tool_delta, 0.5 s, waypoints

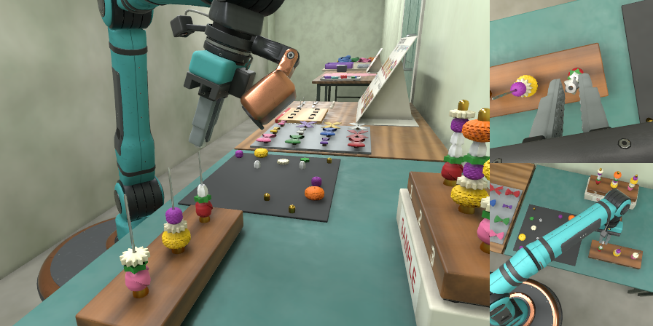R -69 121 495, -36 93 11, 30 0 95, 16. Camera 301, -1 32 95, 100 4 0

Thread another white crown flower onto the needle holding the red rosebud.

R490499530500500500497
